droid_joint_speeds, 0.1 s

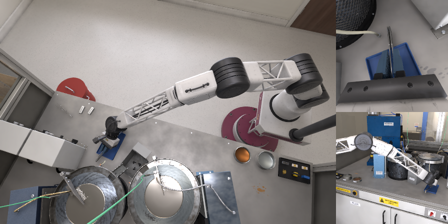R joints -26 42 29 55 -103 -35 -103, 1057 627 38, 28 76 -59, 94 -34 0, 9. Camera 645 694 1137, 11 -34 -94, -96 -29 -1

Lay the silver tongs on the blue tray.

[0.00, 0.01, -0.01, 0.00, 0.01, -0.03, 0.02, 0.48]
